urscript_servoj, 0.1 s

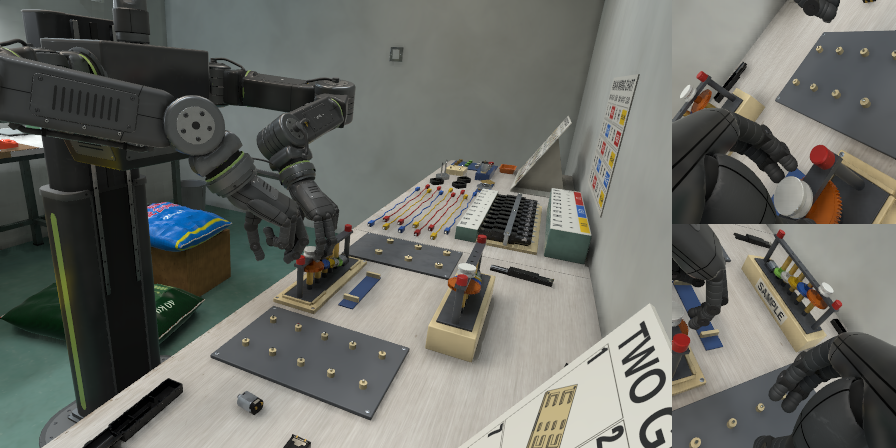R joints 104 62 -112 112 -97 42 -155, 519 -198 135, -5 9 -99, 87 50 0, 26, tips 12 20 105, 20 59 105, 5 58 105, -8 33 55, -18 33 50. L joints 87 17 -100 104 48 -70 78, 502 -58 88, 1 1 -100, -94 33 0, 36, tips 12 -15 104, 20 -64 106, 6 -64 105, -8 -34 55, -18 -33 50. Torso joints 654. Base. Camera 829 -677 377, -39 86 -33, 90 43 6
servoj([1.8202, 1.0778, -1.9547, 1.9509, -1.6848, 0.7349, -2.7007]) # right
rq_move(173) # right
set_thumb([0.012, 0.020, 0.105]) # right
set_index([0.020, 0.059, 0.105]) # right
set_middle([0.005, 0.058, 0.105]) # right
set_ring([-0.008, 0.033, 0.055]) # right
set_little([-0.018, 0.033, 0.050]) # right
servoj([1.5257, 0.2933, -1.7392, 1.8158, 0.8355, -1.2171, 1.3638]) # left
rq_move(141) # left
set_thumb([0.012, -0.015, 0.104]) # left
set_index([0.020, -0.064, 0.106]) # left
set_middle([0.006, -0.064, 0.105]) # left
set_ring([-0.008, -0.034, 0.055]) # left
set_little([-0.018, -0.033, 0.050]) # left
set_torso([0.654])
set_base([0.000, 0.000, 0.0000])

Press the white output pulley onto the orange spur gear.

set_thumb([0.012, 0.019, 0.104]) # right
set_ring([-0.008, 0.034, 0.056]) # right
set_little([-0.017, 0.033, 0.050]) # right
servoj([1.5388, 0.2980, -1.7266, 1.8270, 0.8447, -1.2235, 1.3592]) # left
set_thumb([0.013, -0.015, 0.104]) # left
set_index([0.020, -0.063, 0.106]) # left
set_little([-0.017, -0.033, 0.049]) # left
set_base([0.000, 0.000, 0.0001])
